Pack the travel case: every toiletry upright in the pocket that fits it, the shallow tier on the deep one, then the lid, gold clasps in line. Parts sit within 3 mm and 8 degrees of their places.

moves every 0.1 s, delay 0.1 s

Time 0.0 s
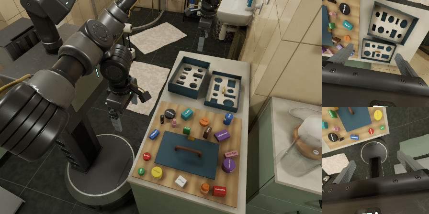C551 R472638352500600500467500406110e445569296 L548635457500600500532500595110e496567492

hold
B500500497
B500500490
B500500479
B500500469
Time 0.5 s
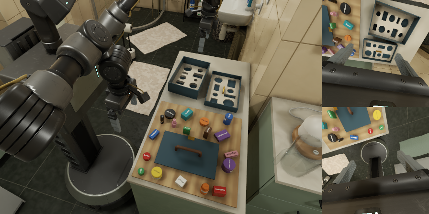C551 R471637352500600500466500406110e444569296 L548635456500600500533500594110e497567491

R499500498 L500500497 B500500460
B500500451
R499500499 B500500442
B500500436
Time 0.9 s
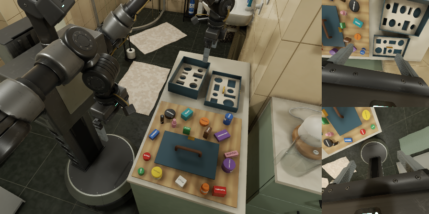C551 R463637341500600500453500412110e431569290 L553635434500600500546500589110e506567478

L499499499 B500500429
B500500425
R499500499 B500500422
B500500420
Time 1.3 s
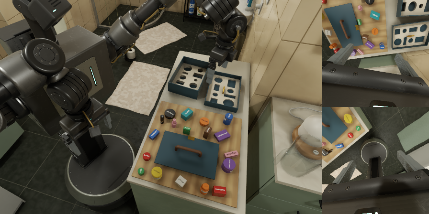C551 R447638328500600500435500424110e405569285 L555635399500600500564500577110e518567453

B500500418
B500500419
B500500421
B500500425
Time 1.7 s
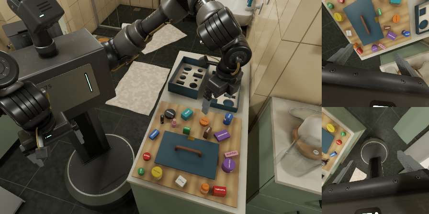C551 R425638317500600500419500441110e375569286 L547635360500600500581500559110e525567422

B500500429
B500500434
B500500442
B500500449
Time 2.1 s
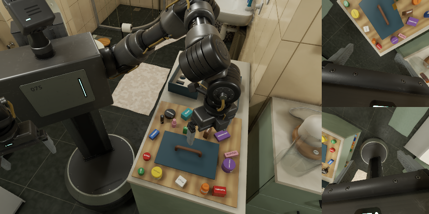C551 R406638313500600500409500459110e349569293 L534635329500600500591500541110e525567394

L501500501 B500500459
R501500501 B500500468
B500500478
L501500501 B500500488
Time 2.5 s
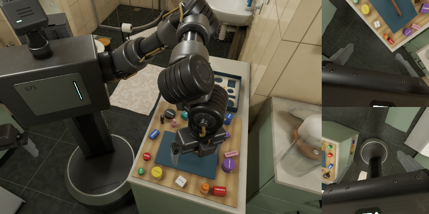C551 R395638312500600500405500469110e335569299 L525635315500600500595500531110e522567377

R502499500 L501500502
hold
hold
hold
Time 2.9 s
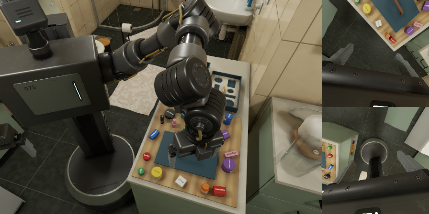C551 R394637312500600500404500471110e333569301 L523635312500600500596500529110e521567374

hold
L500501500500501500500
L502504501500503500500
L505509501500507500500e500498503
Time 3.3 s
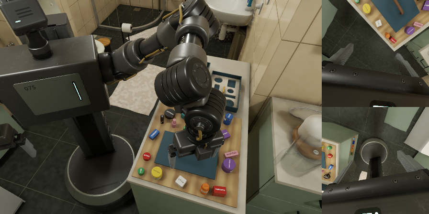C551 R394637312500600500404500471110e333569301 L523636312500600500596500528110e521567375

L507514501500512500500e499497504
L509517501500516500500e500499503
L510519501500517500460e504503502
L511520500500518500460
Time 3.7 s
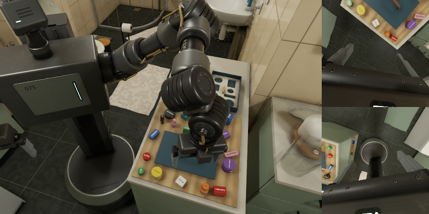C551 R394637312500600500404500471110e333569301 L526642313500600500599500511110e522566376

L512521501500519500460
L512521501499518500460
L511521500499518500460
L510521500500518500470
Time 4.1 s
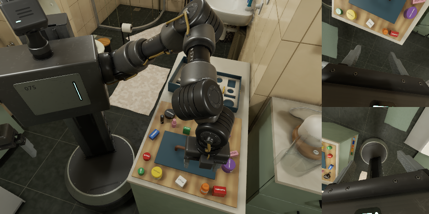C551 R394637312500600500404500471110e333569301 L531649313500600500599500487073e525569376

L511521501500518499500
L511521501500518499500e511513499
L511521501500519500500e513517499
L511520502500518500500e511514499
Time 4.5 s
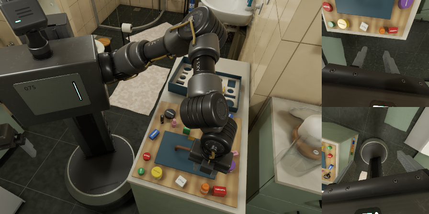C551 R394637312500600500404500471110e333569301 L535658313500600500592500461043e528574375

L511519502500518500500
L511519501500518500500
L511520500500518500500
L511520500499518500500
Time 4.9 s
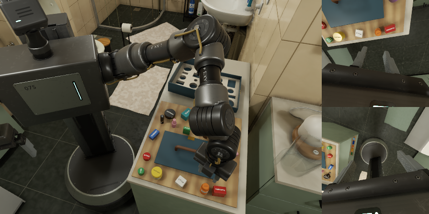C551 R394637312500600500404500471110e333569300 L540668314500600501577500436043e532579374

L512521501499518500500
L512520501500519500500
L511520501500518499500
L510520500500518499500
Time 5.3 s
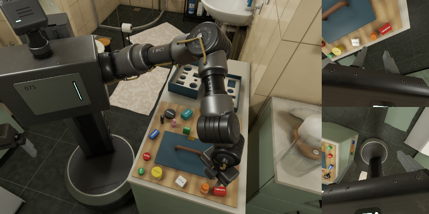C551 R394637312500600500404500471110e333569300 L545677314500600500556500417043e533582372

L511521500500518500500
L512521500500519500500
L512521501500518500500
L512520502499518500500
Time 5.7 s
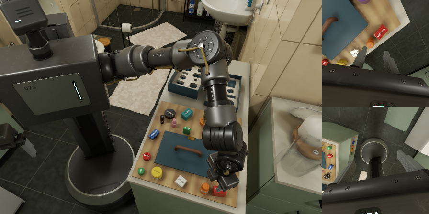C551 R394637312500600500404500471110e333569300 L550686314500600501533501405043e535587370

L511520502499518500500
L511520502499518499500
L510520501500518499500
L509518500500516500500
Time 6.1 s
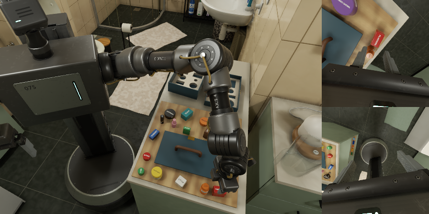C551 R394637312500600500404500471110e333569300 L555694315501600500507500400043e536591368

L509516499500514500500
L507510499500509500500
L503506500500505500500
hold
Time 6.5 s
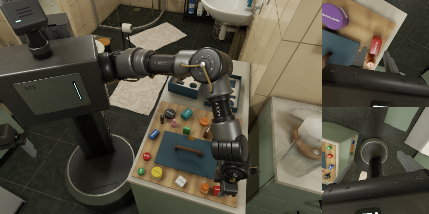C551 R394637312500600500404500471110e333569300 L558700314500600500490500401043e536595365

L500500501
hold
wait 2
L500501500
L500503500
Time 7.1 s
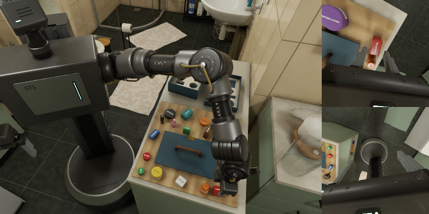C551 R394637312500600500404500471110e333569300 L558700314500600500489500401043e536595365

L500507500
L500510500
L500512500
L501513499500501500500
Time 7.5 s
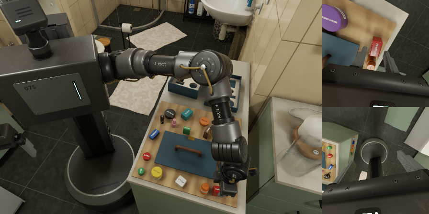C551 R394637312500600500404500471110e333569300 L558702314500600500489500401043e537597365

L501513499
L500513500
L500509500
L500505500
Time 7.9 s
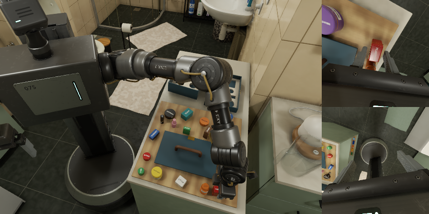C551 R394637312500600500404500471110e333569300 L558708314500600500488500401043e537600363

L500502500
hold
hold
hold
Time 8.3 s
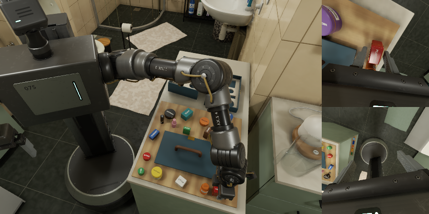C551 R394637312500600500404500471110e333569300 L558710314500600500488500401043e537602363

L500499500500500500460
L500499500500500500460
L500500500500500500460
L499500500500500500460
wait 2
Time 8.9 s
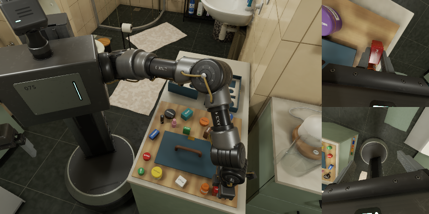C551 R394637312500600500404500471110e333569300 L558710314500600500488500401027e537601363

L500500500
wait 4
L500498500
L500495500
L500489500
L500484500
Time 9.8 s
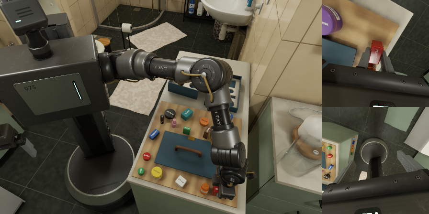C551 R394637312500600500404500471110e333569300 L558709314500600500488500401027e537601363

L499478499
L500474499
L501472502
L504472505
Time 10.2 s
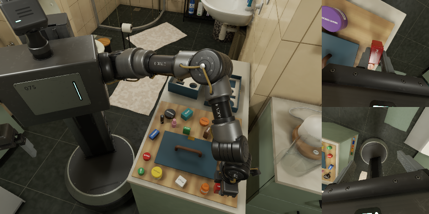C551 R394637312500600500404500471110e333569300 L558701314500600500488500401027e536595365

L509475511500501500500
L514480518
L517487527500502500500
L519493534
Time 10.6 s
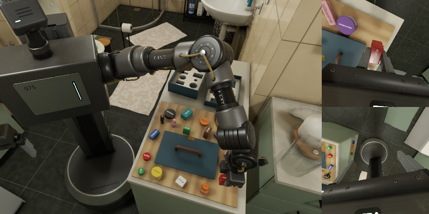C551 R394637312500600500404500471110e333569300 L563690319500600500487500401027e536589370

L521498541500502500500
L522500544500502500500
L520500547500502500500
L517499548501502500500
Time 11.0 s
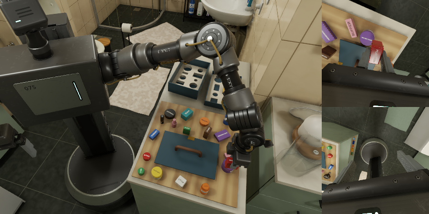C551 R394637312500600500404500471110e333569300 L570689334500600499484499401027e541587384

L513499549501502500500e509500542
L511499550501502500500
L509500551500502500500
L508500552500502500500
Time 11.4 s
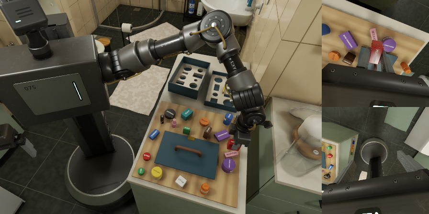C551 R394637312500600500404500471110e333569300 L577689357500600500481500402027e545587401

L505499553501502500500
L502498554501502500500
L500498552501502500500
L499498551500502500500
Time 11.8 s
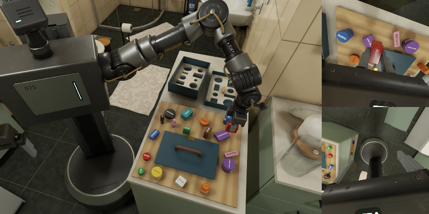C551 R394637312500600500404500471110e333569300 L579688379500600500478500402027e545587421

L497498550500502500500e486488533
L494498550501502500500e484486530
L492499551501503500500
L491500550
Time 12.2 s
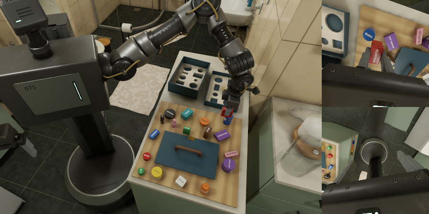C551 R394637312500600500404500471110e333569300 L577688400500600500475500403027e539583435

L489500550500502500500
L486498548500502500500
L483498547501502500500
L482499546501502500500
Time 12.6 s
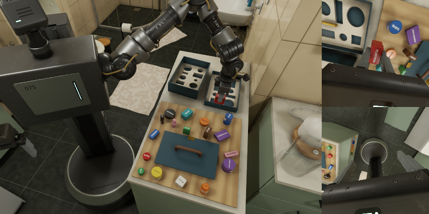C551 R394637312500600500404500471110e333569300 L573688418500600499472499404027e531578448

L480499545500502500500
L477498545500502500500
L473499545500502500500
L470500543500502500500
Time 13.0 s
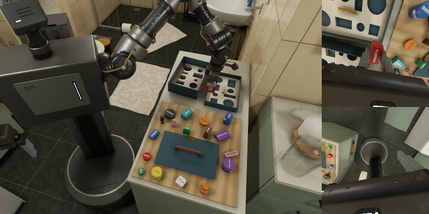C551 R394637312500600500404500471110e333569300 L563688440501600500469500405027e521574458

L469501541500502500500
L468501539501502500500
L470500533501502500500
L472499527500502501500e485484494
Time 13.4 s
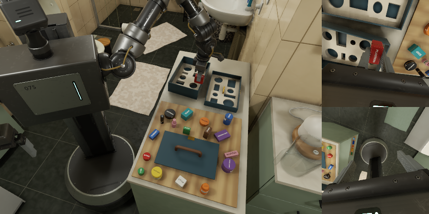C551 R394637312500600500404500471110e333569300 L550688457501600500466500406027e509571467

L472499524500502501500e500473468
L470499524e507475462
L468500524500502500500e505485475
L471502521e503494488
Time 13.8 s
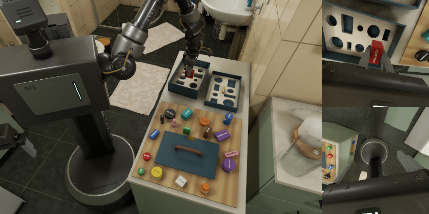C551 R394638312500600500404500471110e333569301 L537688467500600500463500407027e507563459

L476504516500501500500e504499494
L485508509500501500500e507503497
L492511503e511508498
L497516500e518512498
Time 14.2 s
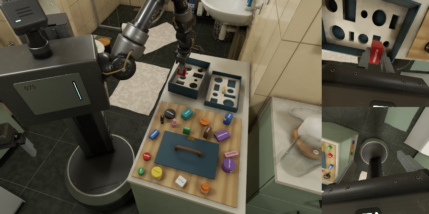C551 R394637312500600500404500471110e333569301 L529691473500600500462500408027e509561456

L499519501e522516498
L500521501e520518502
L500520500
L500517499
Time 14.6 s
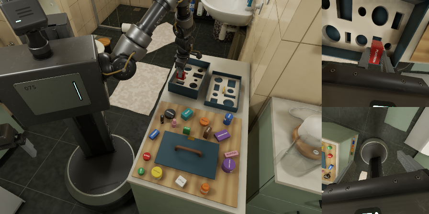C551 R394637312500600500404500471110e333569300 L528699473500600500462500408027e517567455

L499514499
L500509500
hold
L500501500
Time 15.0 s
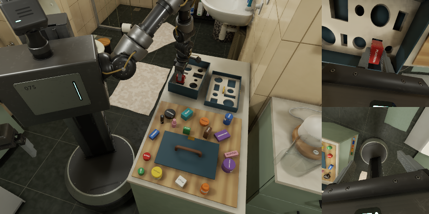C551 R394637312500600500404500471110e333569300 L528704473500600500462500408027e520573458

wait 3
L500500500
L500501499
L500502499499500500500
L500502499
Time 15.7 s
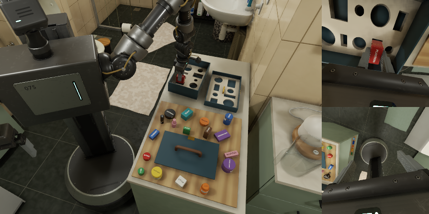C551 R394637312500600500404500471110e333569300 L528704472500600500462500408027e520573458

L500505500
L499508500
L499509500
L500509501
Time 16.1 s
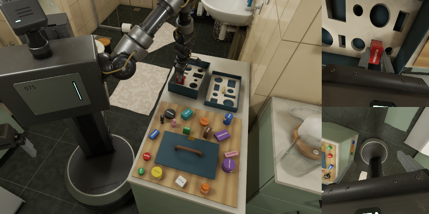C551 R394637312500600500404500471110e333569300 L528706472500600499462499408027e521575459

L500507501
L499505500
hold
hold
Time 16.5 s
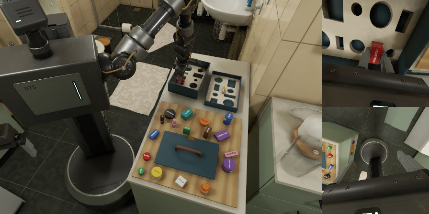C551 R394637312500600500404500471110e333569300 L528709472500600499462499408027e523578460

hold
L500500500500500500515
L500500500500500500506
hold
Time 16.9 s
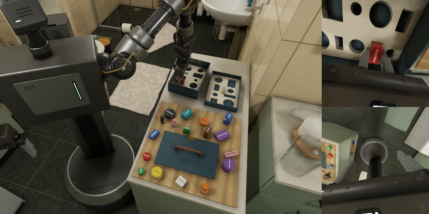C551 R394637312500600500404500471110e333569300 L528710472500600499462499408033e523578461

hold
hold
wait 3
L499498500
L499495500
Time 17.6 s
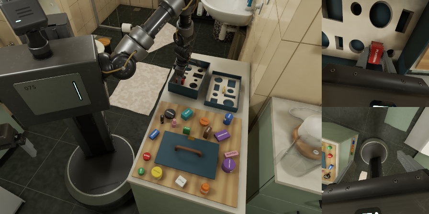C551 R394637312500600500404500471110e333569300 L528710472500600499462499408033e523578461

L499487500
L499480500
L499474500
L499472499
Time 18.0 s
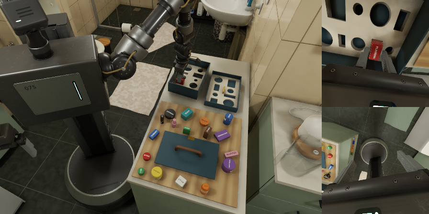C551 R394637312500600500404500471110e333569300 L528706472500600499462499408033e520574459

L500474500
L501479500e494484484
L503486499500501500500e502491483
L505493497500502500500e506496485
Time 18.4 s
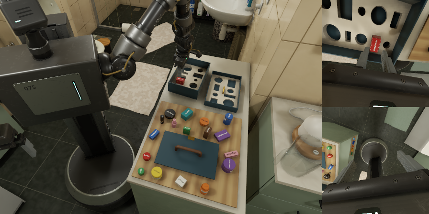C551 R394637312500600500404500471110e333569300 L528694472500600499462499408033e516565453

L511498493500503500500e508500488
L518499489500504500532
L527500482500506500500
L534500476500507500500
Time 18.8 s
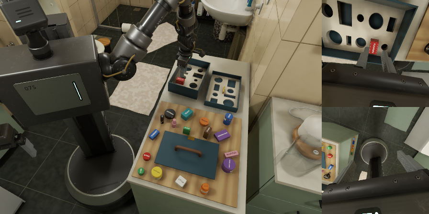C551 R394637312500600500404500471110e333569301 L532692470500600499458500409033e519564447

L538500471500507500500
L538499467500507500500
L535499464500507500500
L532499463500508499500
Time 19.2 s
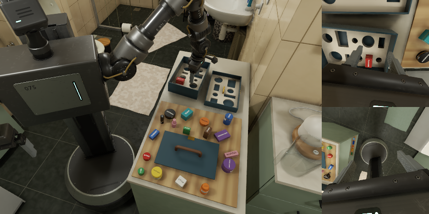C551 R394637312500600500404500471110e333569301 L545692460500600500450500413065e524565439

L531500461499508499500
L530501459499507500500
L530501456500507500500
L528501454500507500500
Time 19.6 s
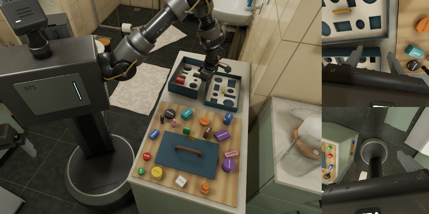C551 R394637312500600500404500471110e333569301 L560692442500600499440499420065e529567431

L525500453500507500500
L522500453500507499500e509506474
L518499453500508499500e507505473
L515498452499508500500e506504475
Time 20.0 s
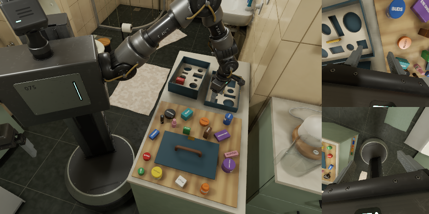C551 R394637312500600500404500471110e333569301 L570693425499600500433499426065e533570420

L513497451499507500500
L511497450500507500500
L508498449500507499500
L506499449500507499500
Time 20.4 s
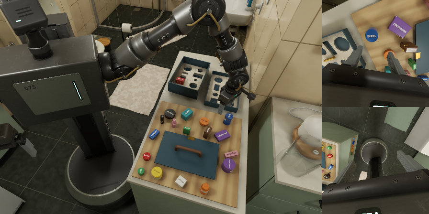C551 R394637312500600500404500471110e333569300 L577692405500600499425499434065e536571409

L504500448500508500500
L503501448500508500500
L501501447499507500500e503510479
L498501448499507500500e505511486
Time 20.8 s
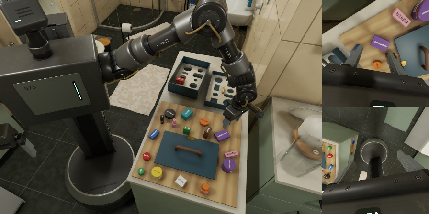C551 R394637312500600500404500471110e333569300 L579692381500600500418500443065e536574397

L495501449499507500500e505512486
L493501451500507500500e503511482
L490501453500507500500e502511481
L489500456500508500500e500509480
